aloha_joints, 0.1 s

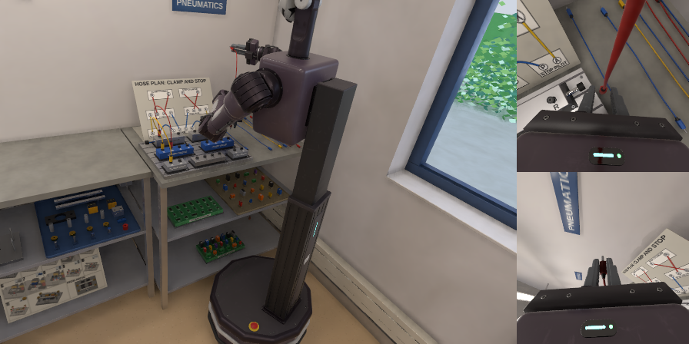R joints 9 27 31 131 -56 -27 -47, 552 -305 1305, 97 24 0, 7 -30 -95, 13. L joints 43 -12 -60 64 -41 -51 53, 495 -265 930, 33 -47 -82, -82 -58 0, 28. Torso joints 814. Base. Camera -458 1032 1612, 43 -75 -51, -82 -56 14
[0.744, -0.207, -1.050, 1.120, -0.709, -0.883, 0.923, 0.26, 0.155, 0.467, 0.544, 2.285, -0.982, -0.479, -0.825, 0.11, 0.814, 0.000, 0.000, 0.000]

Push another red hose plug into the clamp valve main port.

[0.744, -0.207, -1.050, 1.121, -0.709, -0.883, 0.923, 0.00, 0.155, 0.467, 0.545, 2.285, -0.983, -0.479, -0.824, 0.00, 0.814, 0.000, 0.000, 0.000]
